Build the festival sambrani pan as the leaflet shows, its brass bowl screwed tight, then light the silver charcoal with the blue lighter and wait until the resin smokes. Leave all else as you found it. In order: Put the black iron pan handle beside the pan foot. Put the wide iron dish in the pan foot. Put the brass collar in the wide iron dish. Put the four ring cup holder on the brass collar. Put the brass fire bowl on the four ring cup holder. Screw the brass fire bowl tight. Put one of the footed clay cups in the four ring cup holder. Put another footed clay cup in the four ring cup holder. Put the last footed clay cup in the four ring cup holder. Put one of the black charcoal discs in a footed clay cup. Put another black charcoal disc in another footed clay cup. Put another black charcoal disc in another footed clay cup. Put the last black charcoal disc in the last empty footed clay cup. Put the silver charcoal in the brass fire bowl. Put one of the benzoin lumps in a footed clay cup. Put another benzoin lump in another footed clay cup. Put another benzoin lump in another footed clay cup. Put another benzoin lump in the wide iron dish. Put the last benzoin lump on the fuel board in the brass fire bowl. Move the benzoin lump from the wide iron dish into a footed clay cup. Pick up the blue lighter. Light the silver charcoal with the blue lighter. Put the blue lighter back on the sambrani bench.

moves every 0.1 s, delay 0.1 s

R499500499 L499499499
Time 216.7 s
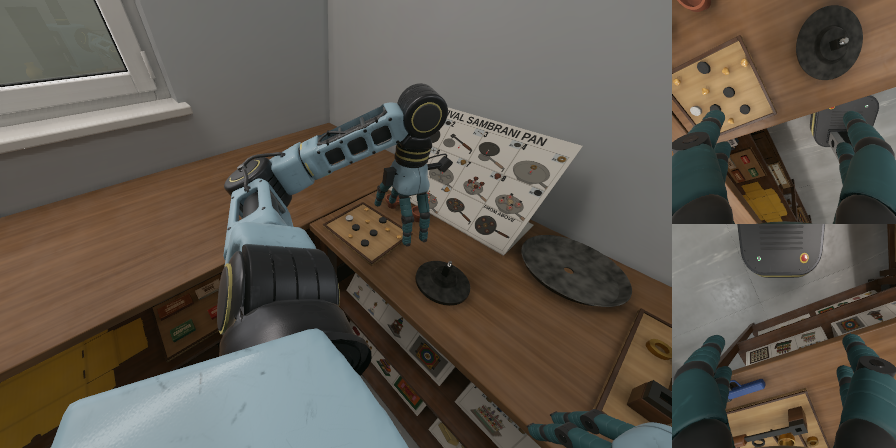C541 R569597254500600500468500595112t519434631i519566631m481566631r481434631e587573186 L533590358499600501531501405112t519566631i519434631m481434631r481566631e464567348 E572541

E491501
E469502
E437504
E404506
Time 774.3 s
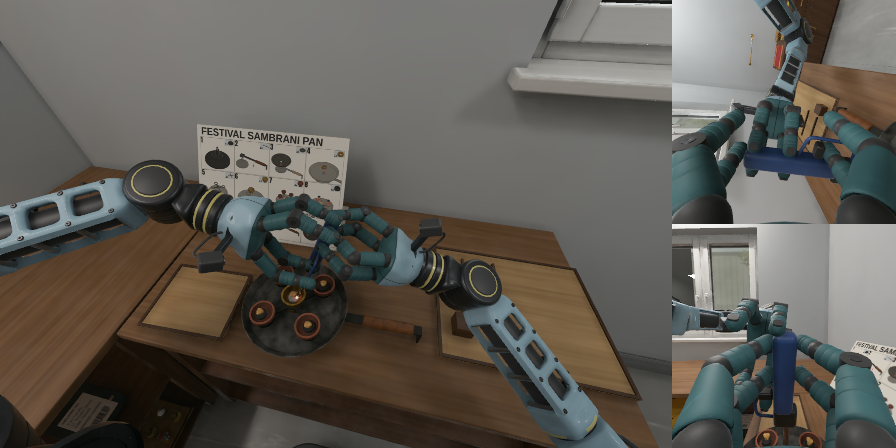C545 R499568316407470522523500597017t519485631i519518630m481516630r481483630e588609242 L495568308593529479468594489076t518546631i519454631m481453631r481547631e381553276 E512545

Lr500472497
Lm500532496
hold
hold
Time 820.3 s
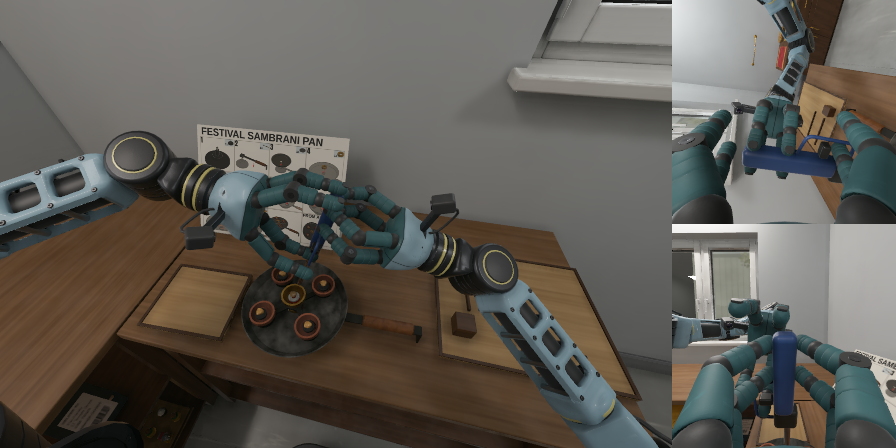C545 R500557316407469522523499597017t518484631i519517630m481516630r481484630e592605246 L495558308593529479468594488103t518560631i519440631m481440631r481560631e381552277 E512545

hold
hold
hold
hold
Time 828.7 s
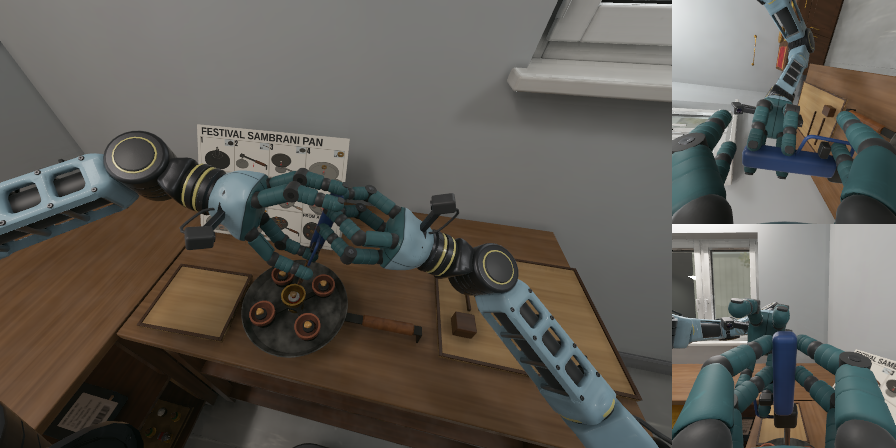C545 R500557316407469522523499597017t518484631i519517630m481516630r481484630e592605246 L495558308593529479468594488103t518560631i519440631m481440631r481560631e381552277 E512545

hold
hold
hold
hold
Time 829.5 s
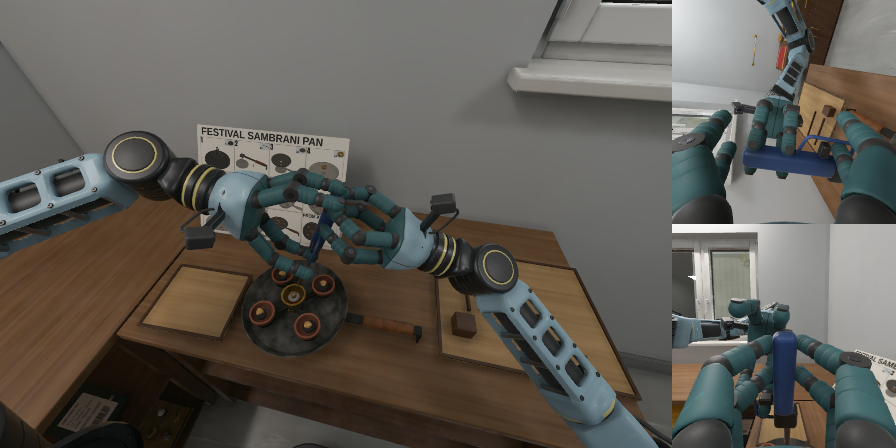C545 R500557316407469522523499597017t518484631i519517630m481516630r481484630e592605246 L495558308593529479468594488103t518560631i519440631m481440631r481560631e381552277 E512545

hold
hold
hold
hold
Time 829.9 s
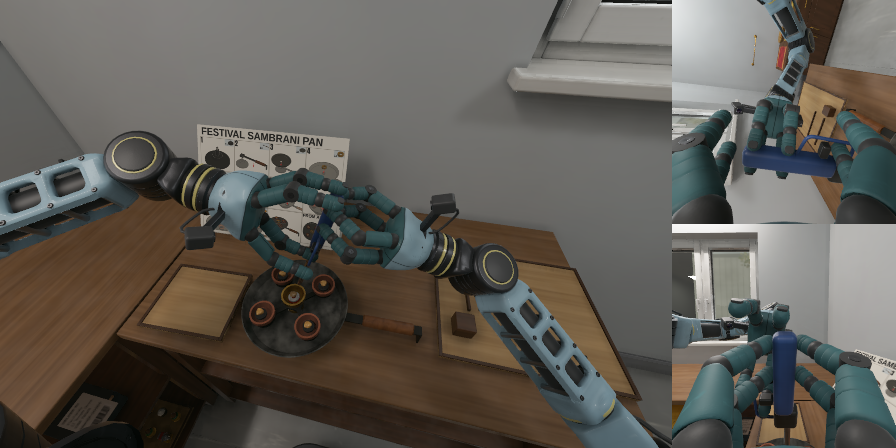C545 R500557316407469522523499597017t518484631i519517630m481516630r481484630e592605246 L495558308593529479468594488103t518560631i519440631m481440631r481560631e381552277 E512545

hold
hold
hold
hold
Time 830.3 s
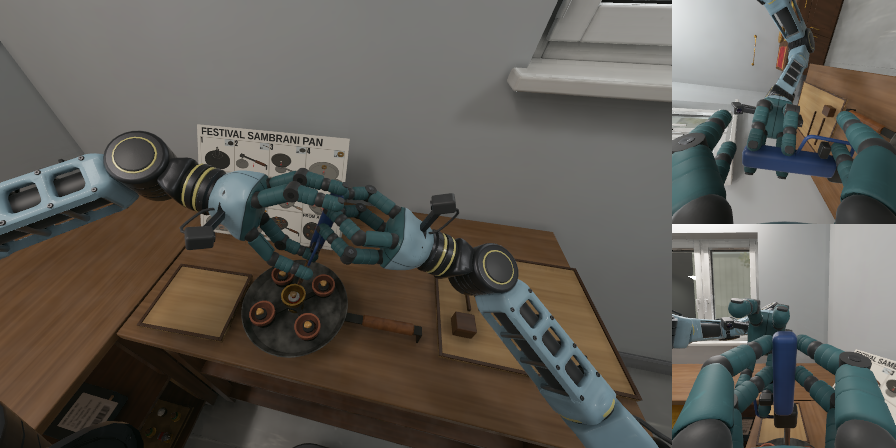C545 R500557316407469522523499597017t518484631i519517630m481516630r481484630e592605246 L495558308593529479468594488103t518560631i519440631m481440631r481560631e381552277 E512545

hold
hold
hold
hold
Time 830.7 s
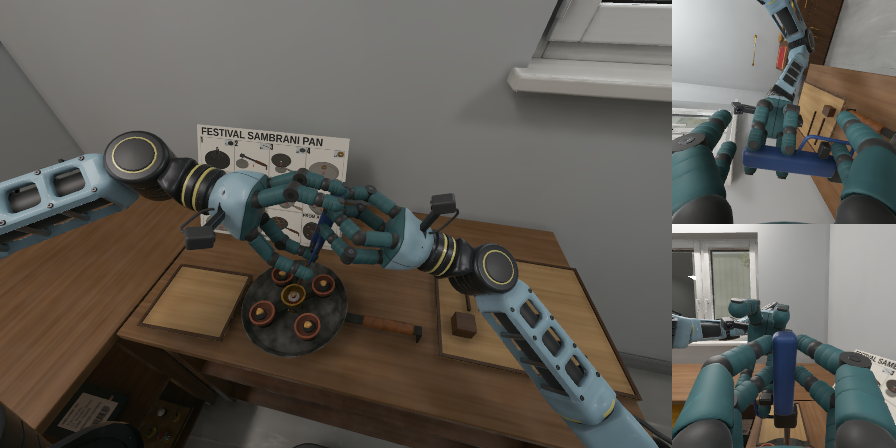C545 R500557316407469522523499597017t518484631i519517630m481516630r481484630e592605246 L495558308593529479468594488103t518560631i519440631m481440631r481560631e381552277 E512545

hold
hold
Rt501524489m500460471
hold
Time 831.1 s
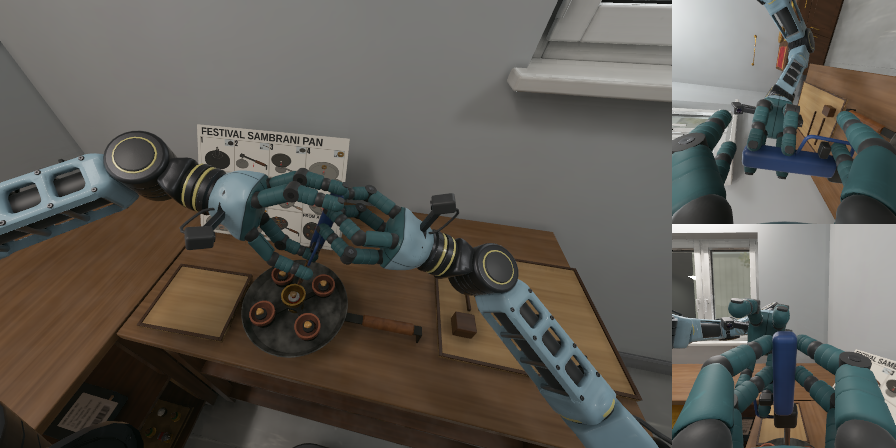C545 R500557316407469522523499597017t518484631i519517630m481516630r481484630e592605246 L495558308593529479468594488103t518560631i519440631m481440631r481560631e381552277 E512545

hold
hold
hold
hold
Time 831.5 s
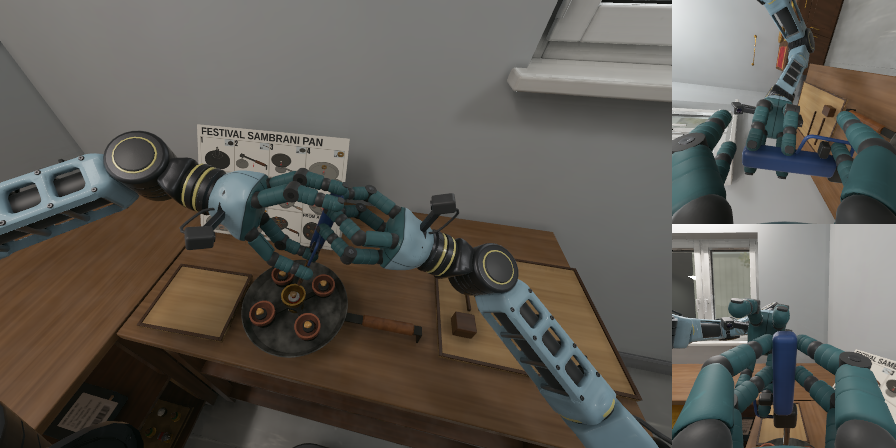C545 R500557316407469522523499597017t519484631i519518631m481516630r481483630e592605246 L495558308593529479468594488103t518560631i519440631m481440631r481560631e381552277 E512545

hold
hold
hold
hold
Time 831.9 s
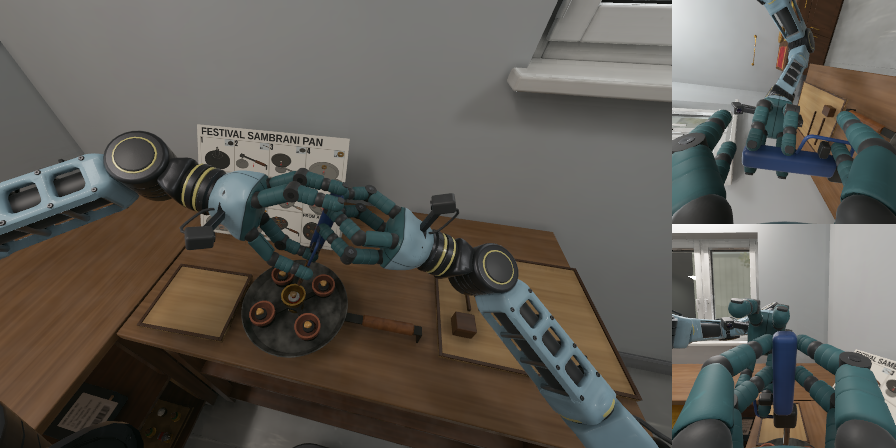C545 R500557316407469522523499597017t519484631i519518631m481516630r481483630e592605246 L495558308593529479468594488103t518560631i519440631m481440631r481560631e381552277 E512545

hold
hold
hold
hold
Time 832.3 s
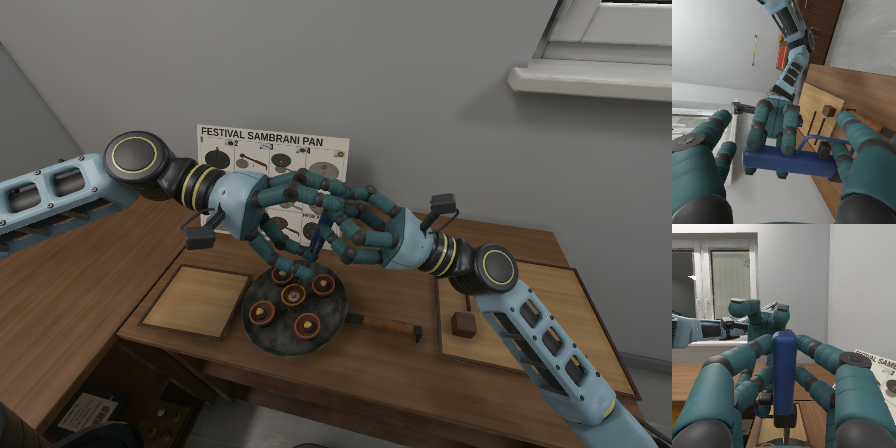C545 R500557316407469522523499597017t519484631i519518631m481516630r481483630e592605246 L495558308593529479468594488103t518560631i519440631m481440631r481560631e381552277 E512545

hold
hold
hold
hold
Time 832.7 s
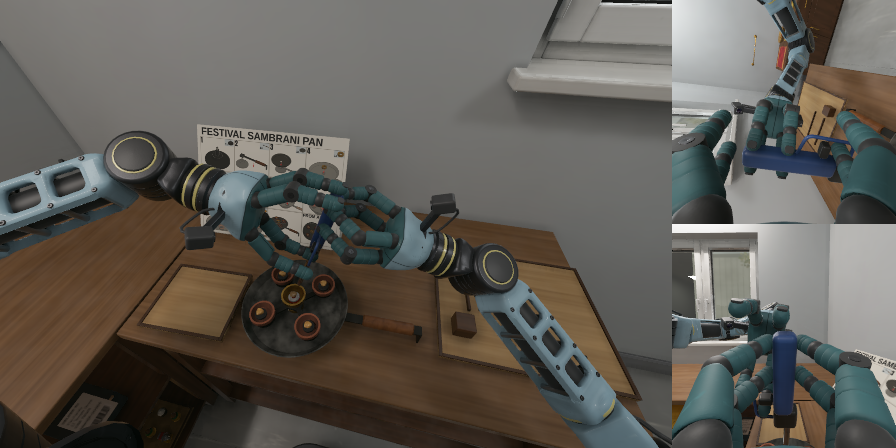C545 R500557316407469522523499597017t519484631i519518631m481516630r481483630e592605246 L495558308593529479468594488103t518560631i519440631m481440631r481560631e381552277 E512545

hold
hold
hold
hold
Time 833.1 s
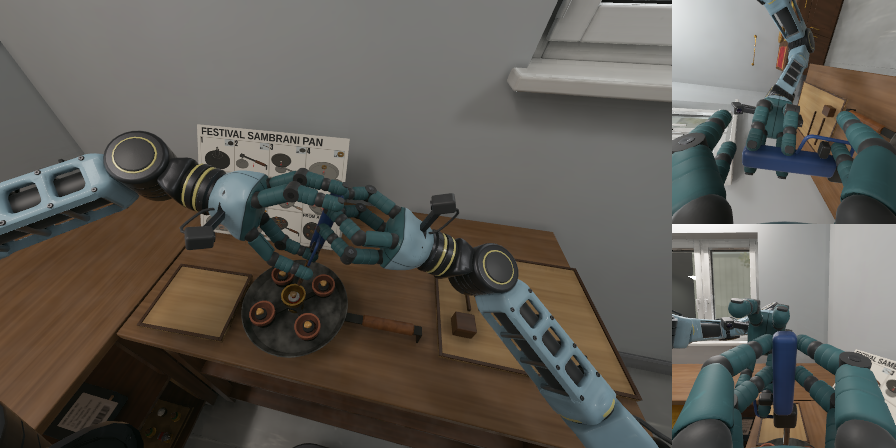C545 R500557316407469522523499597017t519484631i519518631m481516630r481483630e592605246 L495558308593529479468594488103t518560631i519440631m481440631r481560631e381552277 E512545

hold
hold
hold
hold
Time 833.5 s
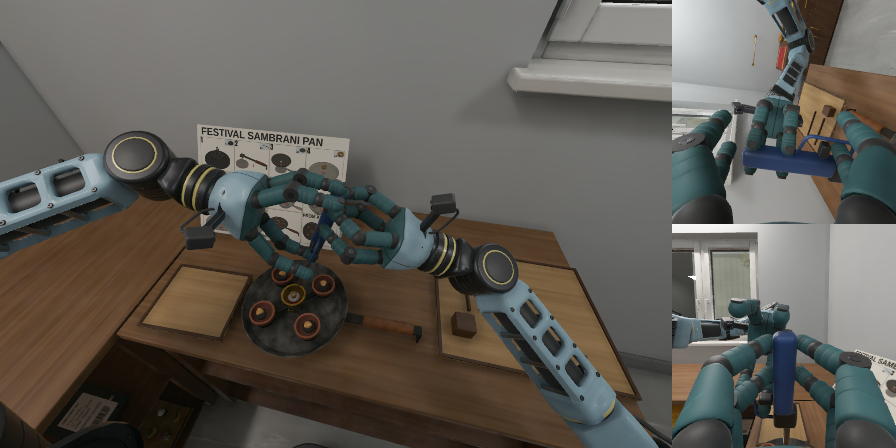C545 R500557316407469522523499597017t519484631i519518631m481516630r481483630e592605246 L495558308593529479468594488103t518560631i519440631m481440631r481560631e381552277 E512545

hold
hold
hold
hold
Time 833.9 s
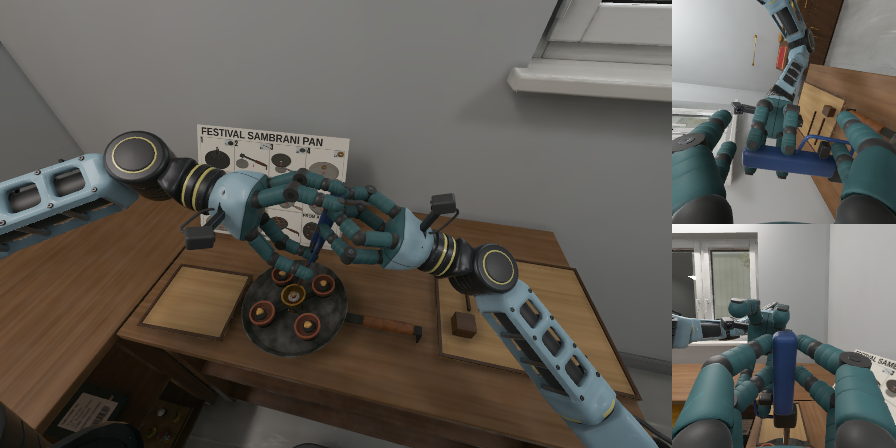C545 R500557316407469522523499597017t519484631i519518631m481516630r481483630e592605246 L495558308593529479468594488103t518560631i519440631m481440631r481560631e381552277 E512545

hold
hold
hold
hold
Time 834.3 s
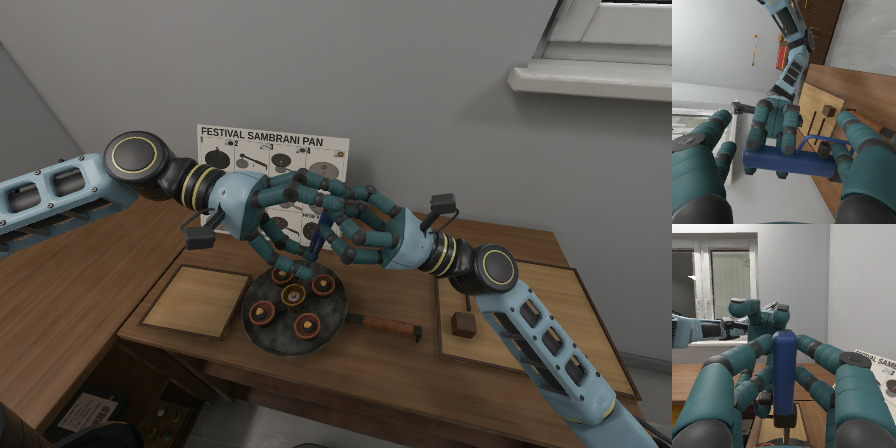C545 R500557316407469522523499597017t519484631i519518631m481516630r481483630e592605246 L495558308593529479468594488103t518560631i519440631m481440631r481560631e381552277 E512545

hold
hold
hold
hold
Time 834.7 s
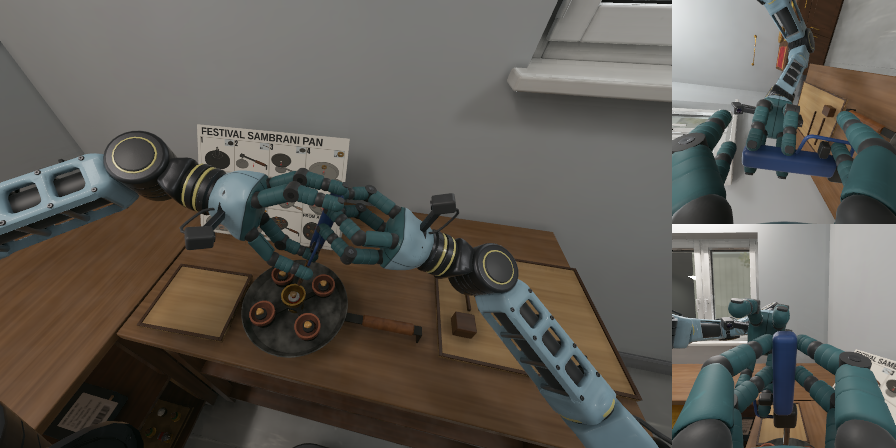C545 R500557316407469522523499597017t519484631i519518631m481516630r481483630e592605246 L495558308593529479468594488103t518560631i519440631m481440631r481560631e381552277 E512545

hold
hold
hold
hold
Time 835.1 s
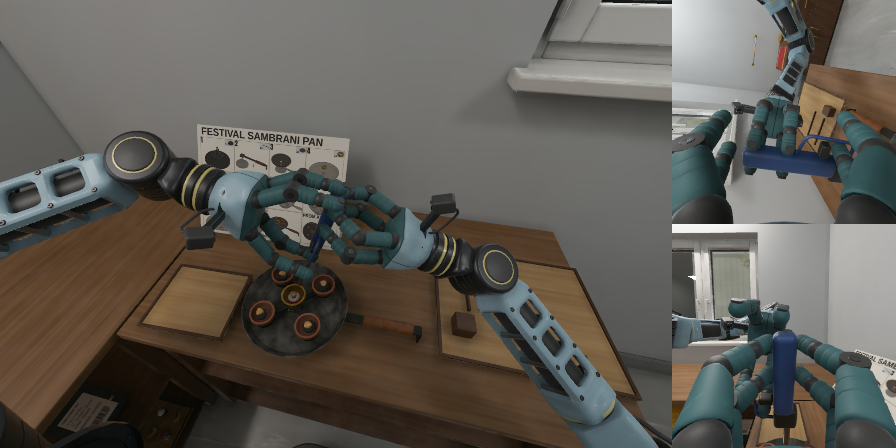C545 R500557316407469522523499597017t519484631i519518631m481516630r481483630e592605246 L495558308593529479468594488103t518560631i519440631m481440631r481560631e381552277 E512545

hold
hold
hold
hold
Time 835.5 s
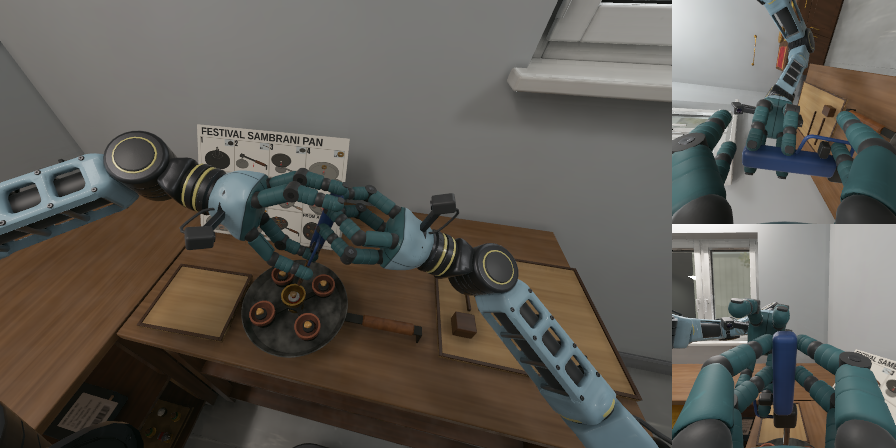C545 R500557316407469522523499597017t519484631i519518631m481516630r481483630e592605246 L495558308593529479468594488103t518560631i519440631m481440631r481560631e381552277 E512545

hold
hold
hold
hold
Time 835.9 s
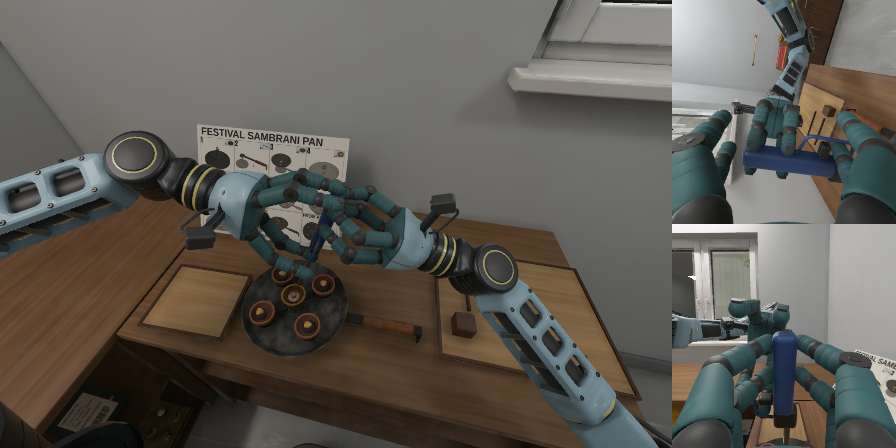C545 R500557316407469522523499597017t519484631i519518631m481516630r481483630e592605246 L495558308593529479468594488103t518560631i519440631m481440631r481560631e381552277 E512545

hold
hold
hold
hold
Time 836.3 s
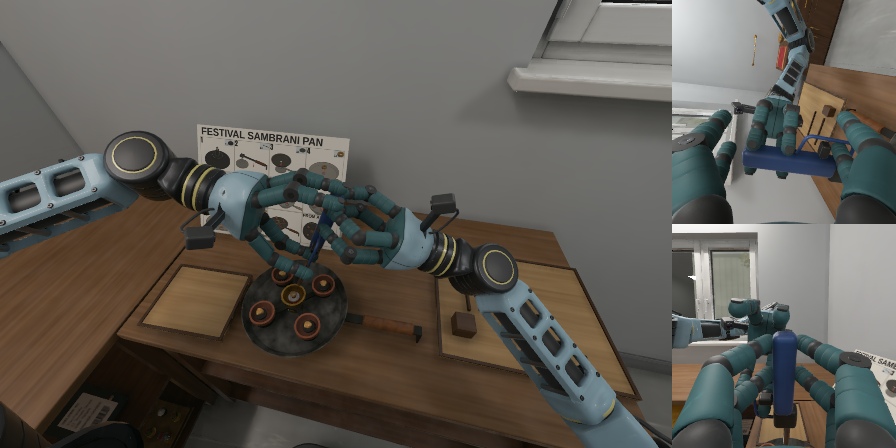C545 R500557316407469522523499597017t519484631i519518631m481516630r481483630e592605246 L495558308593529479468594488103t518560631i519440631m481440631r481560631e381552277 E512545

hold
hold
hold
hold
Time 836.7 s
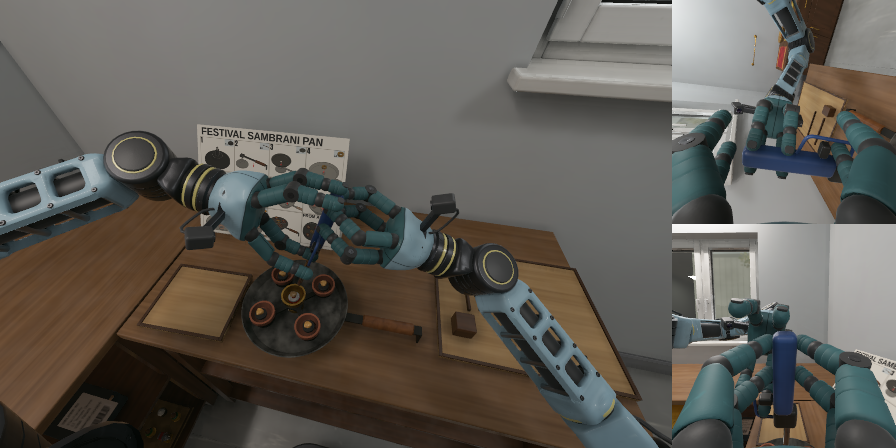C545 R500557316407469522523499597017t519484631i519518631m481516630r481483630e592605246 L495558308593529479468594488103t518560631i519440631m481440631r481560631e381552277 E512545

hold
hold
hold
hold
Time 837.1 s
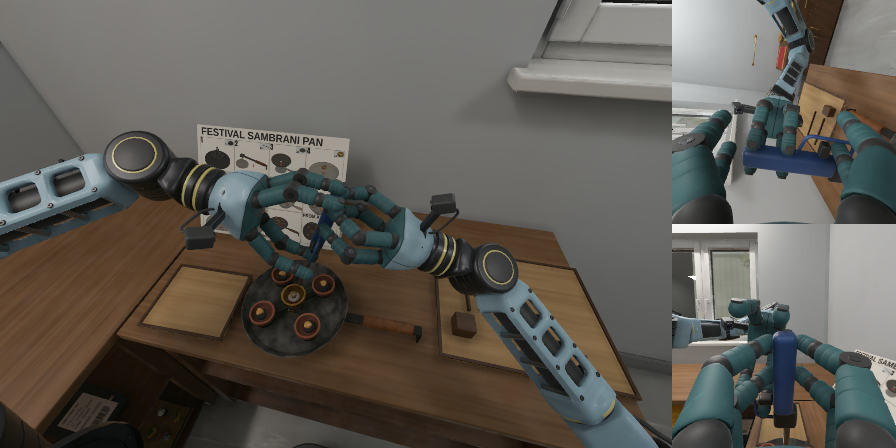C545 R500557316407469522523499597017t519484631i519518631m481516630r481483630e592605246 L495558308593529479468594488103t518560631i519440631m481440631r481560631e381552277 E512545

hold
hold
hold
hold
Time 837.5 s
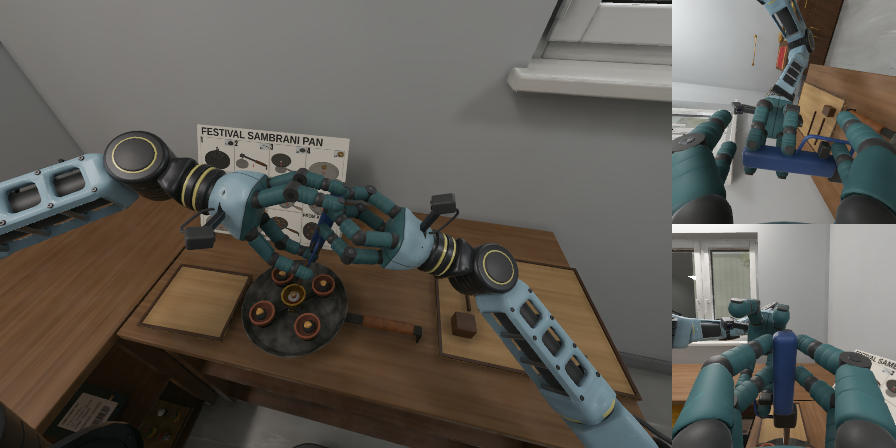C545 R500557316407469522523499597017t519484631i519518631m481516630r481483630e592605246 L495558308593529479468594488103t518560631i519440631m481440631r481560631e381552277 E512545

hold
hold
hold
hold
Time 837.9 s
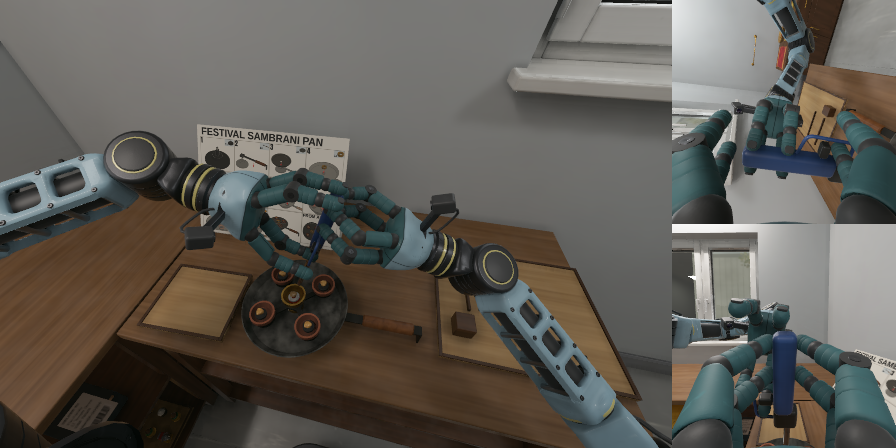C545 R500557316407469522523499597017t519484631i519518631m481516630r481483630e592605246 L495558308593529479468594488103t518560631i519440631m481440631r481560631e381552277 E512545

hold
hold
hold
hold
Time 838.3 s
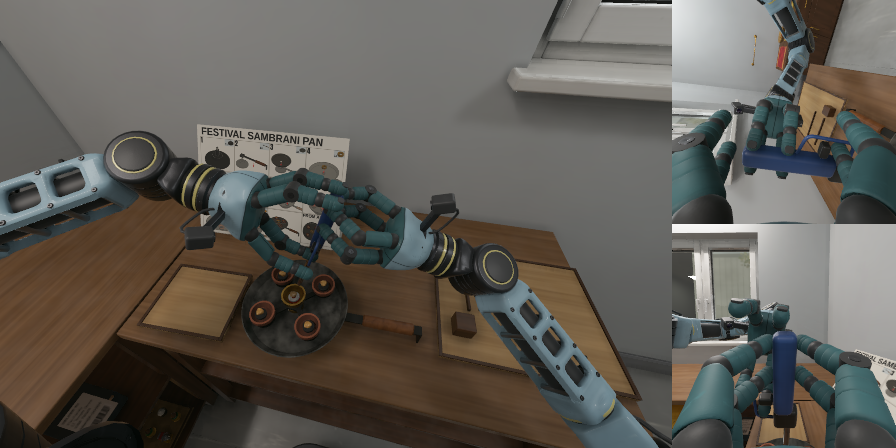C545 R500557316407469522523499597017t519484631i519518631m481516630r481483630e592605246 L495558308593529479468594488103t518560631i519440631m481440631r481560631e381552277 E512545

hold
hold
hold
hold
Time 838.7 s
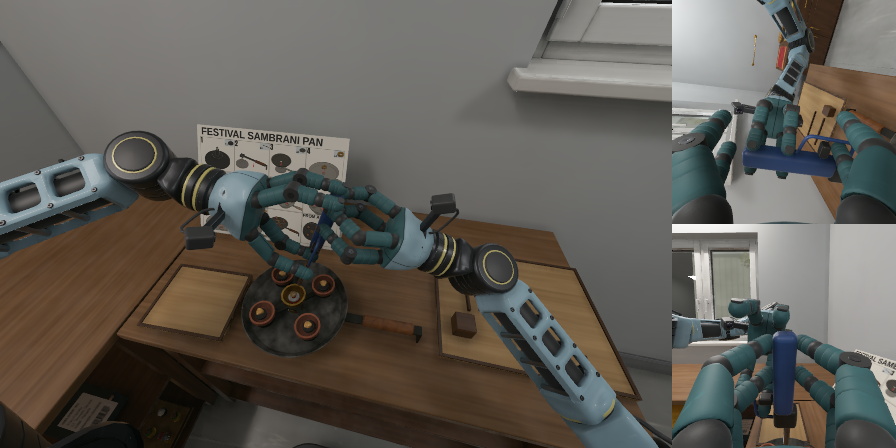C545 R500557316407469522523499597017t519484631i519518631m481516630r481483630e592605246 L495558308593529479468594488103t518560631i519440631m481440631r481560631e381552277 E512545

hold
hold
hold
hold
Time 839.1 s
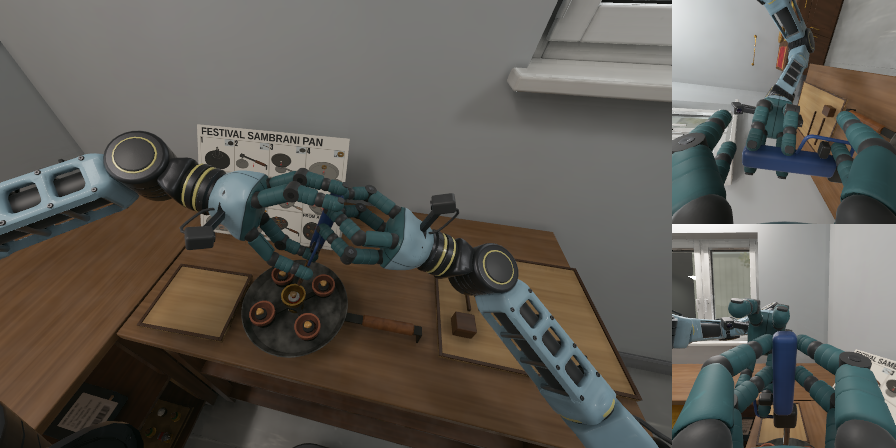C545 R500557316407469522523499597017t519484631i519518631m481516630r481483630e592605246 L495558308593529479468594488103t518560631i519440631m481440631r481560631e381552277 E512545

hold
hold
hold
hold
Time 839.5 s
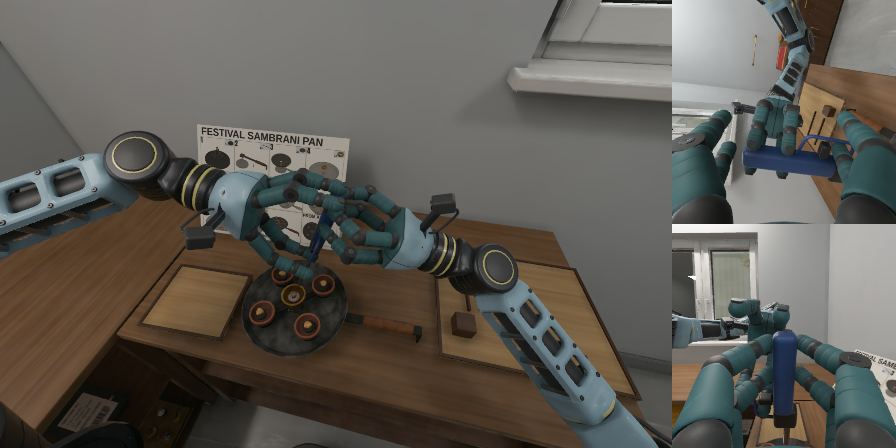C545 R500557316407469522523499597017t519484631i519518631m481516630r481483630e592605246 L495558308593529479468594488103t518560631i519440631m481440631r481560631e381552277 E512545

hold
hold
hold
hold
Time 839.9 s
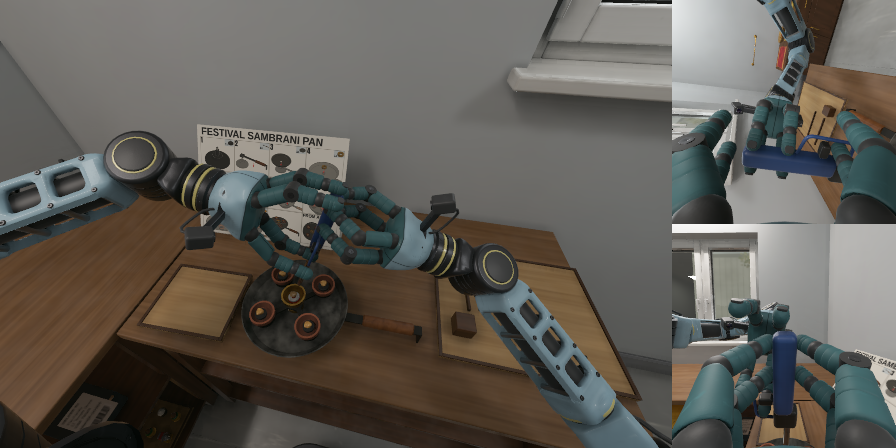C545 R500557316407469522523499597017t519484631i519518631m481516630r481483630e592605246 L495558308593529479468594488103t518560631i519440631m481440631r481560631e381552277 E512545

hold
hold
hold
hold
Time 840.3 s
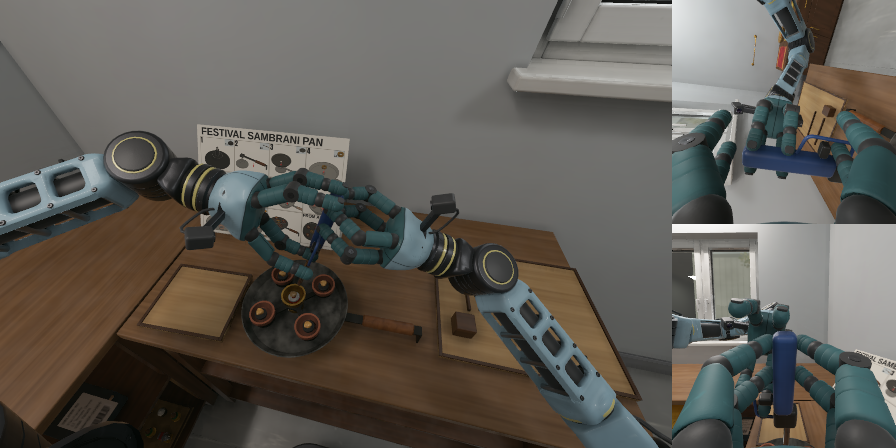C545 R500557316407469522523499597017t519484631i519518631m481516630r481483630e592605246 L495558308593529479468594488103t518560631i519440631m481440631r481560631e381552277 E512545

hold
hold
hold
hold
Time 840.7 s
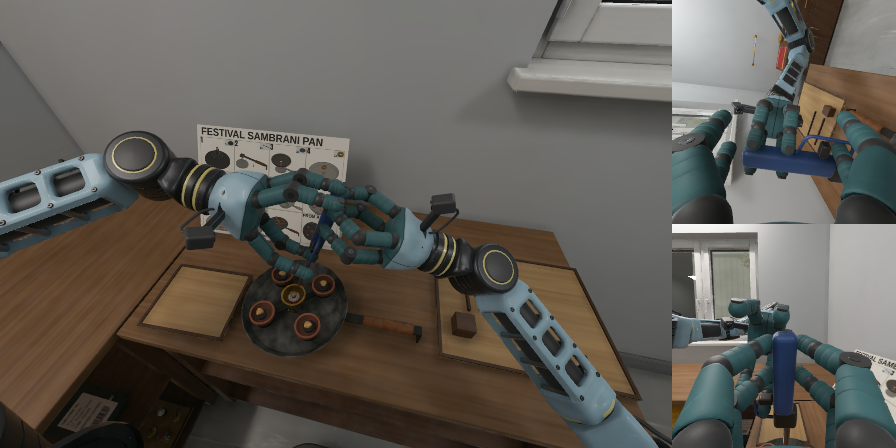C545 R500557316407469522523499597017t519484631i519518631m481516630r481483630e592605246 L495558308593529479468594488103t518560631i519440631m481440631r481560631e381552277 E512545

hold
Rt499524489i501461476m501460471r501540471
hold
hold
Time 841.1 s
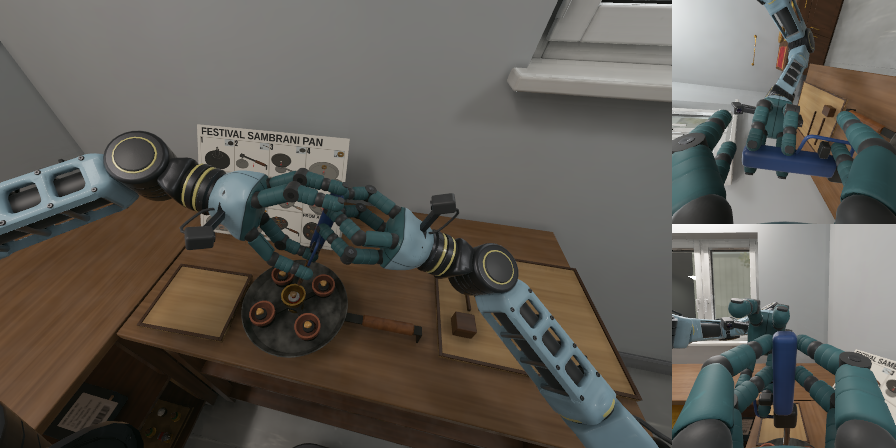C545 R500557316407469522523499597017t519484631i519518630m481516630r481483630e592605246 L495558308593529479468594488103t518560631i519440631m481440631r481560631e381552277 E512545

hold
hold
hold
hold
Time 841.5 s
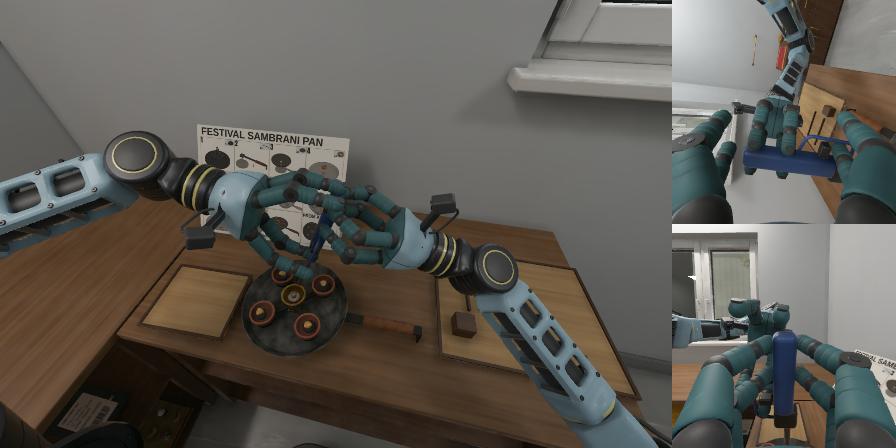C545 R500557316407469522523499597017t518484631i519517630m481516630r481483630e592605246 L495558308593529479468594488103t518560631i519440631m481440631r481560631e381552277 E512545

hold
hold
hold
hold
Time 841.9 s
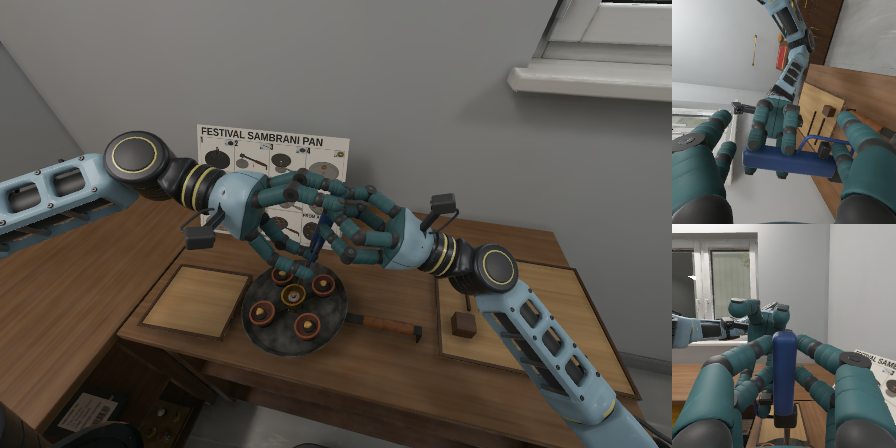C545 R500557316407469522523499597017t518484631i519517630m481516630r481483630e592605246 L495558308593529479468594488103t518560631i519440631m481440631r481560631e381552277 E512545

hold
hold
hold
hold
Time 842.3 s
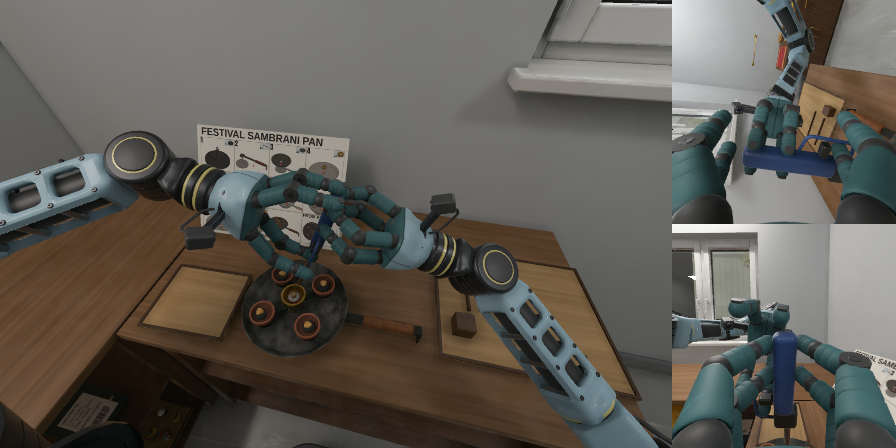C545 R500557316407469522523499597017t518484631i519517630m481516630r481483630e592605246 L495558308593529479468594488103t518560631i519440631m481440631r481560631e381552277 E512545

hold
hold
hold
hold
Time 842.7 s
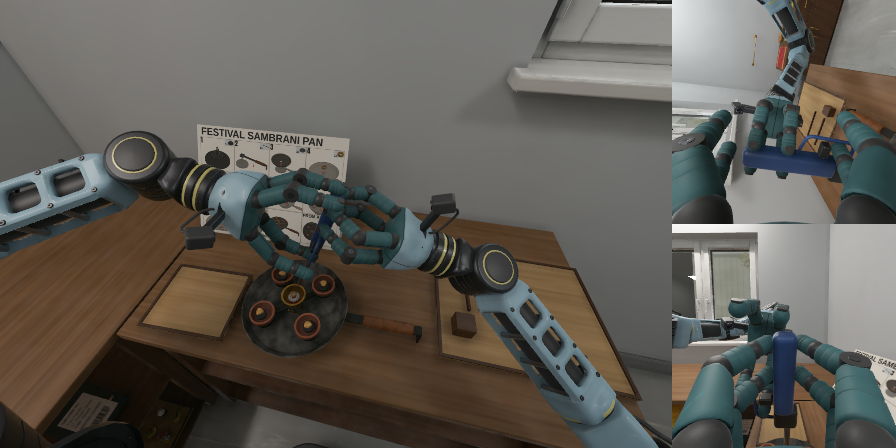C545 R500557316407469522523499597017t518484631i519517630m481516630r481483630e592605246 L495558308593529479468594488103t518560631i519440631m481440631r481560631e381552277 E512545

hold
hold
hold
hold
